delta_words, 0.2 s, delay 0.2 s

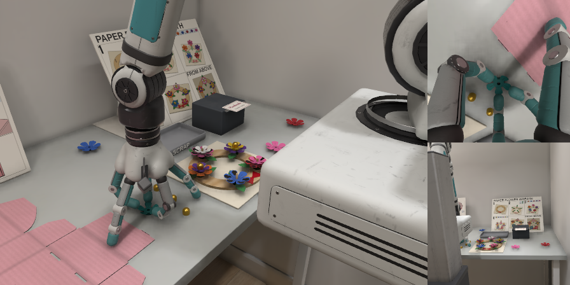R -116 434 574, 0 100 0, -72 0 70, 33, tips 0 -26 133, 99 -31 140, 15 20 133, -14 19 133, -97 -32 140. Base. Camera 442, 1 45 89, 100 -3 0

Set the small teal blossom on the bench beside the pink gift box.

R down 1 tipaway 0 open 1t500499500i500500500m500501500r500501500l500500500 B500500500
